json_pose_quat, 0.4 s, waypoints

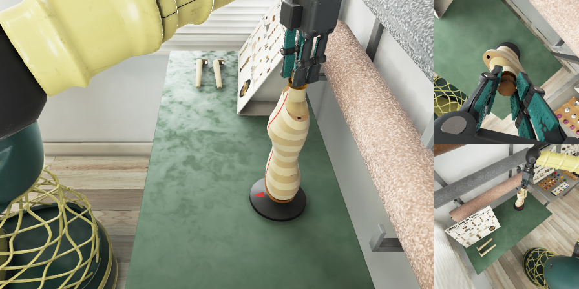R 731 -439 362, 1 1 -100, 7 -100 -1, 25. Base. Camera 373 -929 698, 28 70 -66, 93 -36 1
{"arm": {"position": [0.731, -0.439, 0.362], "rotation": [0.003, -0.999, -0.037, -0.007], "gripper": 0.025}, "base": [0.000, 0.000, 0.000]}

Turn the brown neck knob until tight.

{"arm": {"position": [0.731, -0.438, 0.363], "rotation": [0.004, -0.996, 0.088, -0.004], "gripper": 0.000}}
